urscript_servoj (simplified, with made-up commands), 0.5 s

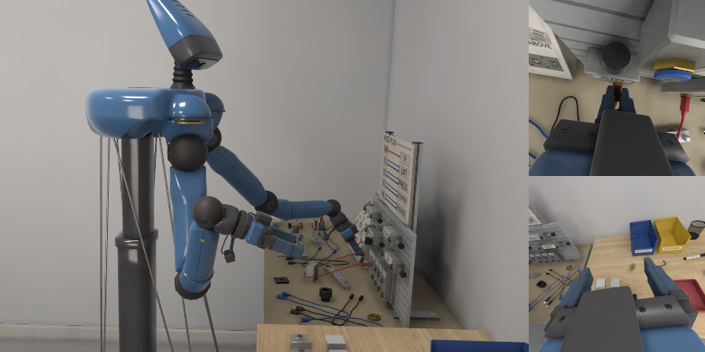R joints 72 9 139 69 -103 -33, 378 -468 402, 92 13 -38, 14 -99 0, 94. L joints 28 38 50 17 -59 -32, 707 481 92, 54 1 -84, 1 -100 0, 14. Torso joints 725. Base. Camera 310 -1707 785, -1 99 -17, 100 1 3
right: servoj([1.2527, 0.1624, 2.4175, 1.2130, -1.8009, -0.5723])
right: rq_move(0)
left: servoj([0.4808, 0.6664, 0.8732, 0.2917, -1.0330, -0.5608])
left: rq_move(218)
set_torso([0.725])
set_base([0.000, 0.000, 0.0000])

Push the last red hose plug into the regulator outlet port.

left: servoj([0.4801, 0.6722, 0.8638, 0.2929, -1.0313, -0.5622])
left: rq_move(178)
set_base([-0.001, 0.000, 0.0011])
